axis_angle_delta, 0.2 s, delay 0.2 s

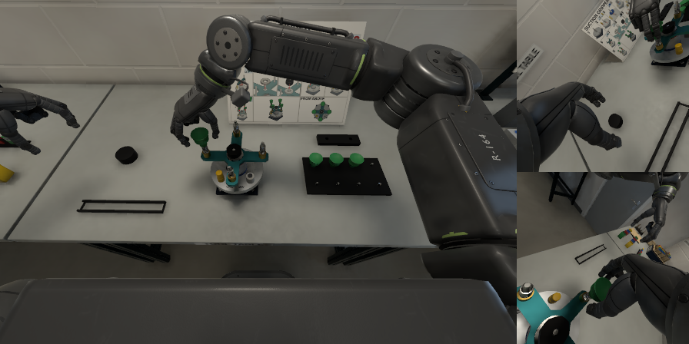R 416 132 177, 0 0 -100, -26 97 0, 50, tips 12 8 105, 20 70 106, 5 71 105, -8 34 54, -18 34 48. L 381 400 222, 0 0 -100, -91 42 0, 64, tips 12 -1 105, 20 -78 105, 5 -78 105, -9 -34 56, -18 -33 50. Base. Head 0 57. Camera 123 2 493, 54 0 -84, 0 -100 0

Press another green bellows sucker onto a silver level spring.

right position: 0.5 -4.3 4.1; rotation: -0.02 0.01 -1.00 6.1; gripper: 5.1; thumb: 0.0 0.0 0.0; index: 0.0 0.0 0.0; middle: 0.0 0.1 0.0; ring: 0.0 0.0 0.1; little: 0.0 0.0 0.1
left position: 0.0 0.0 0.0; gripper: 6.5; thumb: 0.0 0.0 0.0; index: 0.0 0.0 0.0; middle: 0.0 0.0 0.0; ring: 0.0 0.0 0.0; little: 0.0 0.0 0.0
base: 0.0 0.0 0.0
